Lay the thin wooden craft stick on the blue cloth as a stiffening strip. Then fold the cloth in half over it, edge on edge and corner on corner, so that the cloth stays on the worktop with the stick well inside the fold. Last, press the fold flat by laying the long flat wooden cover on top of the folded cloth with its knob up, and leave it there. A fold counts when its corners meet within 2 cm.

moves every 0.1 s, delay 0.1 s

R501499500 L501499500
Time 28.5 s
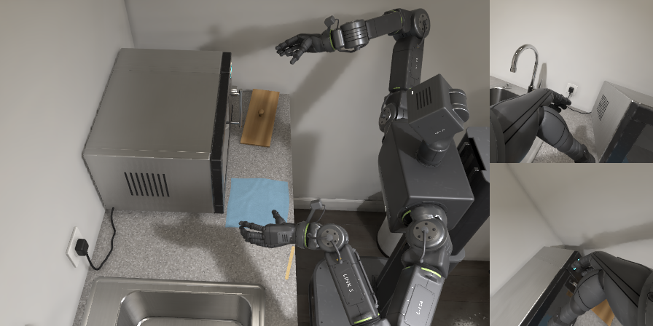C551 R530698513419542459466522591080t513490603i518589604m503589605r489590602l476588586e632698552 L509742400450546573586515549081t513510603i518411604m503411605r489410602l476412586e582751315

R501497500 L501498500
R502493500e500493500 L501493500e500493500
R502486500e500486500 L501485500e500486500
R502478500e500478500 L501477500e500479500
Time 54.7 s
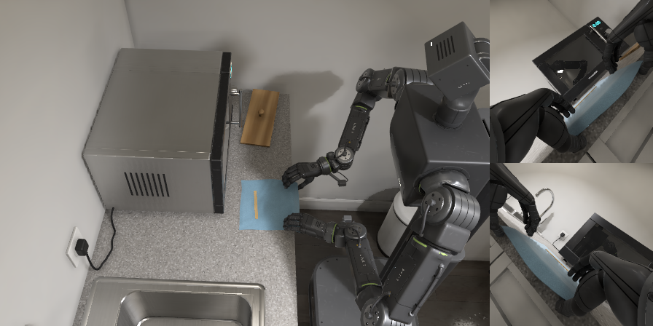C551 R543801470439577480427436477034t513516605i517562605m503562605r490564602l477564592e615754548 L542801430441577525571564471034t513483605i518438605m504437605r489436602l477435592e587762339

Rt500505500i500495500m500495500r500495500l500495500 Lt500492498i500504499m500502499r500506500l500506500
Rt500503500i500496500m500496500r500496500l500497500 L500498500t500501500i500502500m500501500r500502500l500500499
Rt500499500i500499500m500499500r500497500l500497500 Lt500499500i500502500m500503500r500502500l500502500
Rt501510498i500494499m500498499r500494500l500494500 Lt501489497i500507498m500505499r500505500l500506500
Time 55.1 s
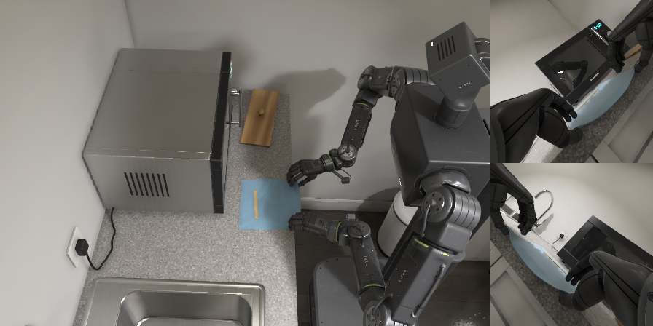C551 R544800470439577480427436477020t513522605i517554605m504555606r490555602l477557592e616753549 L542800430441577524571564471021t513477604i518445605m504442605r489444602l477441592e587761339

Rt500502500i500499500m500499500r500499500l500499500 Lt500500501i500501500m500501500r500502500l500502500
Rt500507498i500496499m500497499r500497500l500498500 Lt500496499i500502500m500501500r500503500l500504500
Rt499498500i500502500m500499500r500502500l500503500 Lt501486495i500508498m500504499r500504500l500504500
Lt500495499i500502500m500501500r500502500l500503500
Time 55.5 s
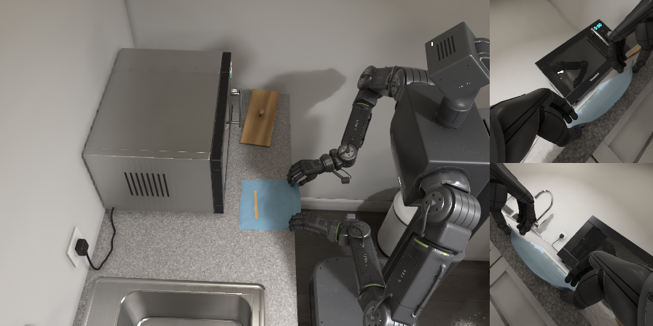C551 R544800470439577480427436477011t513528603i517551605m504553605r490552602l477553592e616753549 L542800430440576524571564471013t513472604i518448605m504446605r489448602l476446592e587761339

Rt500497501 Lt499506502i500496501r500497500l500497500
Lt499512504i500493502m500498501
Lt500508502i500496501
hold
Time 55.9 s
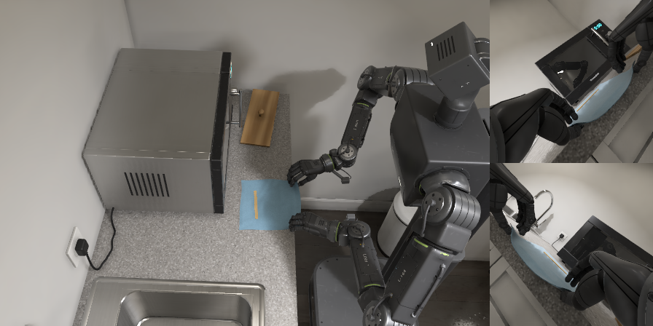C551 R544800470439577480427436477015t513525604i517553605m504553605r490554602l477556592e616753549 L542800430440577524571564471015t512474605i518447605m504447605r489446603l476445592e587761339

hold
Rt500502500i500499500m500498500r500497500l500497500 Lt500496500i500503500m500502500r500503500l501503500
Rt500504500i500496500m500496500r500494500l500495500 Lt500494500i500506500m500505500r500506500l501506500
Rt500504500m500496500l500495500 Lr500506500
Rt500504500i500496500m500495500r500494500l500495500 Lt500495500i500506500m500505500r500506499l500506500
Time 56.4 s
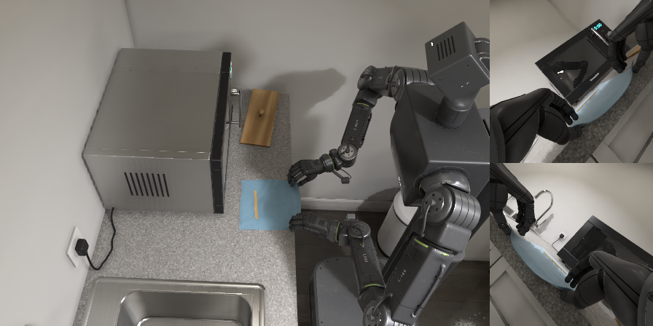C551 R544800470439577480427436477009t513528604i517550605m504550605r490549603l477551592e616753549 L542800430440577525571564471007t513471605i518451606m504450605r489451603l477449592e587761339

Rt500504500i500496500m500495500r500494500l500495500 Lt500495500i500506500m500505500r500506499l500505500
Ri500496500m500495500r500494500l500494500 Lt500495500i500506500m500505500r500506500l500506500
Rt500504500i500496500m500495500r500494499l500494500 Lt500495500i500507499m500505500r500505500l500506500
Rt500504500i500496500m500495500r500495499l500494500 Lt500494500i500507498m500505500r500505500l500506500
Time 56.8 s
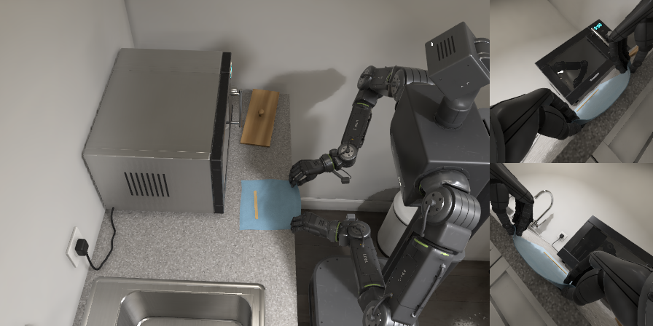C551 R544800470439577480427436477000t513532604i517546605m504544605r489542602l476545592e616753549 L542800430440577525571564471000t513467605i518456606m504455606r489458602l477456592e587761339

Rt500504500i500496500m500495500l501495500 Lt500492499m500506500r500504500
Rt499504500i500495500m500495500r500498500 Li499503499m500502499
Rt500506500i500494499 Lt501488496i499507497m500504498
Rt500508499i500494498 Lt501483495i499510497m500504498
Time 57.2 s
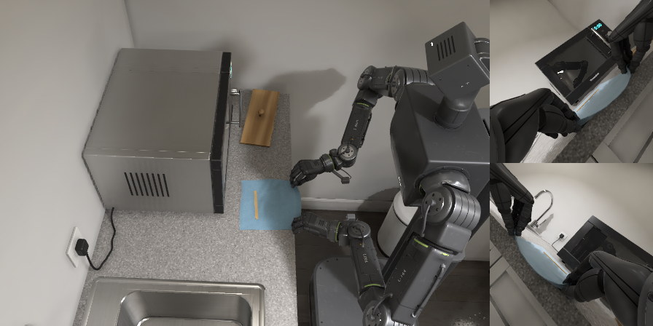C551 R544800470439577480427436477000t513532606i518543606m503541606r489538602l477540592e616753549 L542800430440577525571564471000t512466606i518457606m503458606r489461602l477460592e587761339

Rt500507499i500496499
Rt500511496i499493498m500495498
Rt501515495i498490496m500494497 Li497510496m501504498
Rt501515495
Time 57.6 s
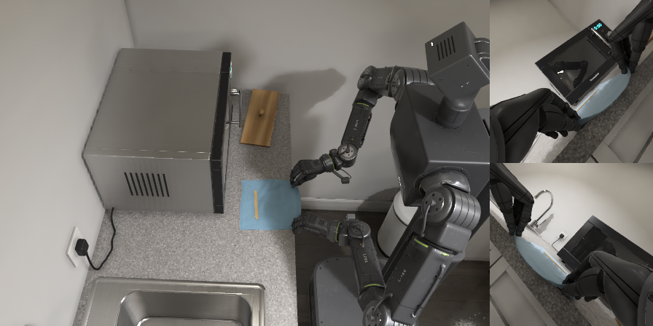C551 R544800470439577480427436477000t513533606i518543606m502539606r489538602l477540592e616753549 L542800430440577525571564471000t513465606i520456606m503459606r489461602l477460592e587761339

hold
hold
Rm502496498
R499495500500500499500e494496502 L499495499499500499500
R495486501501500497500 L495486500499500497500
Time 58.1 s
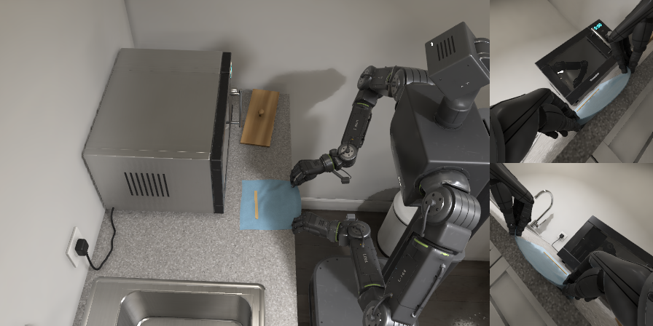C551 R544800470439577480427436477000t512534606i517543606m503539606r489538602l477540592e615753549 L542800430441577524571564471000t512465606i519456606m504459606r489461602l477460592e587761339

R490476501502500494500 L490477500498500495500
R484471501503500492500 L485471500497500492500
R479470500504500490500 L479470500496500491500e476484498
R474472500504500489500 L474472500495500489500e471481501
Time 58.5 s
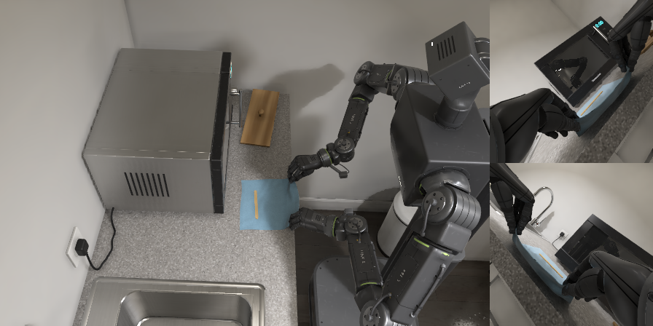C551 R539792471445582482422442475000t512534606i517543606m503540606r489538602l477540592e609748551 L538792430446581522576558470000t512465606i519456606m504459606r489461602l477460592e581757338

R469478500504500488500 L469477501495500488500e470480503
R465484500504499487500 L465484501495500487500e471480506
R463491500504499487500 L464492501495500487500e472481508
R463498500504500487500 L463499501495500488500e474483509
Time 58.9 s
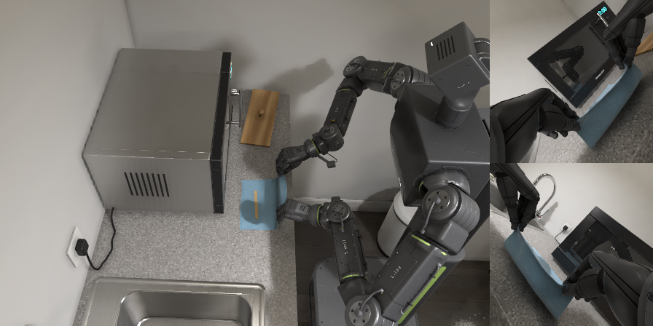C551 R528785471458590487414456472000t512534606i517543606m503540606r489538602l477540592e597745551 L527785431459590516583544466000t512465606i519456606m504459606r489461602l477460592e571750340

R465505500504500488500 L465505501496500488500e477485511
R467511500504500488500 L467510501496500489500
R471515500504500489500 L471514501496500489500
R475517500504500489500 L475517500496500489500
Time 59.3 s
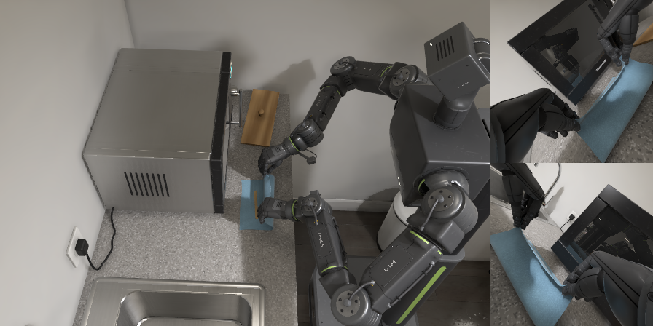C551 R515788472473596491409472470000t512534606i517543606m503540607r489538602l477540592e586743546 L514788431473596511589529464000t512464606i519456606m504459606r489461602l477460592e563746344

R480518500503500490500 L479518500496500490500
R483517500503500490500 L483518500496500490500
R487517500503500491500 L487517501496500491500
R490516499503500492500 L490515501496500492500
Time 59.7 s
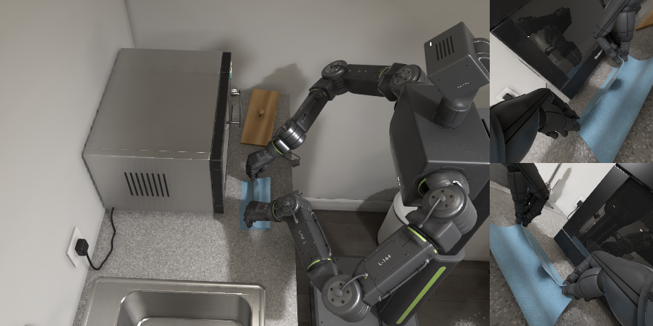C551 R508795472486599495406485469000t512534606i517543606m503540607r489538602l477540592e579744541 L506795431486599506592515463000t512464606i519456606m504459606r489461602l477460592e559744349

R493512500503500494500 L493512500497500494500
R496507500
L499502499
hold
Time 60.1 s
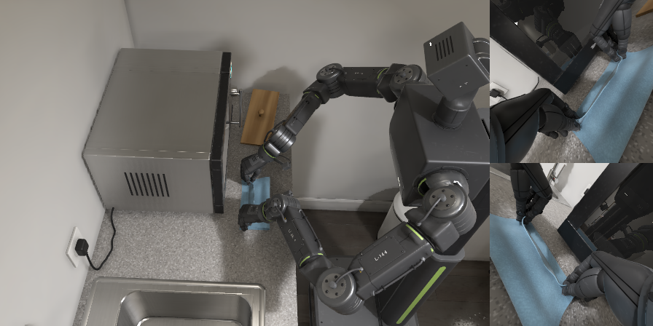C551 R505799472493600498405493469000t512534606i517543606m503540607r489538602l477540592e577744539 L504799431493600503592507462000t512464606i519456606m504459606r489461602l477460592e557744352

R502499500500501500500
hold
hold
hold
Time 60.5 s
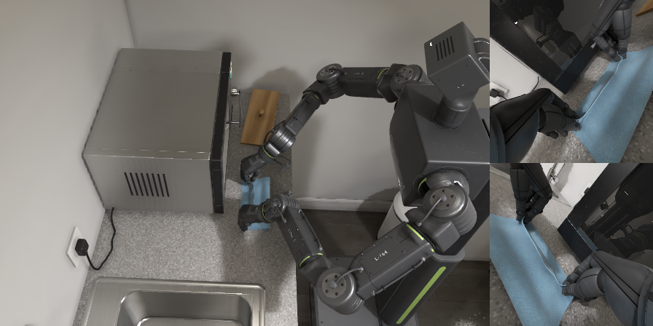C551 R505799472493600498405493470000t512534606i517543606m503540607r489538602l477540592e577744539 L504799431493600503592507462000t512464606i519456606m504459606r489461602l477460592e557744352

R501499499t501513496i500492497m500497498r500502500l499501500 Lt501488496i499509496m500503498r500499500l500499500
Rt500502499i501501500m500506500r499510501l497509501 Lt500499499i499500499m499494500r499491501l498493501
Rt500489499i501513500m500513499r499518501l498518501 Lt500513500i499487501m500484500r499484501l498482501
Rt500483499i500517500m500518499r500523501l500520500 Lt500519499i499488499m500482499r500481501l500479500
Rt500483499i500517500m500515499r501515500 Lt500519499i499484499m501486499r501488499l502483499
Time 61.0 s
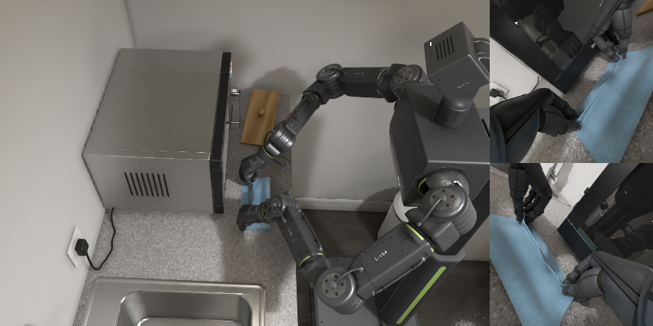C551 R505799472493600498405493470006t513530605i518549606m503548606r489551603l475552593e577744539 L504799431493600503592507462007t512469606i518450606m503449606r488450603l475448593e557744352

Rt500490499i500509499m500511499r501507499 Lt500510499i500491499r501492499l502492499
Rm500505500l501504499 Lm500497500r501495499l501497499
Li500499500
hold
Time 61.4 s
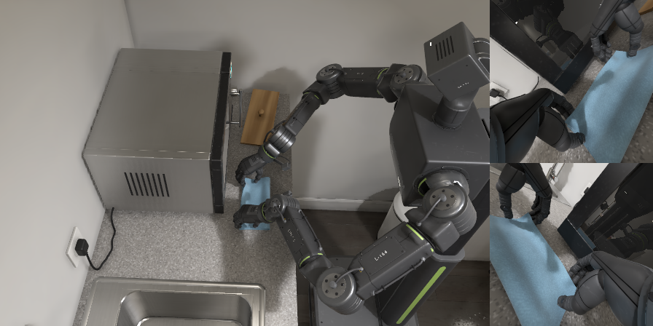C551 R505799472493600498405493470032t513517604i518562605m503561605r490562602l476563592e577744539 L504799431493600503592507462032t513483605i518438605m504439605r490439602l477436592e557744352

hold
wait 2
R500496500 L501495500
R499488500 L499487500
R499479504501499501500e496487506 L500477495501500501500e496488493
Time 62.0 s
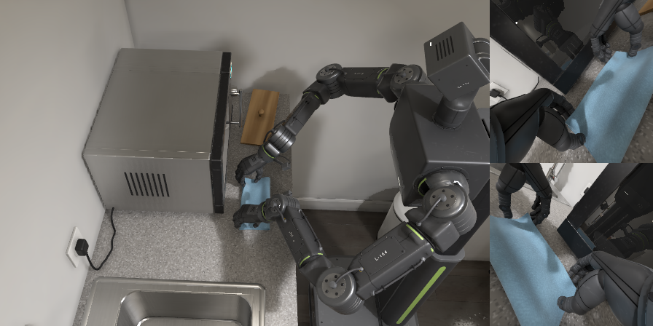C551 R505798472493600498405493470032t513517604i518562605m503562605r490562602l477564592e576744539 L504797431493600503592507462032t513483605i518438605m503438605r490438602l477436592e557744352

R501473512502498502500 L503470486501500503500
R506474524503496503500 L510467473502500506500
R512478538504493505500 L517468460504500509500
R517482548506491506500 L523471451505500511500
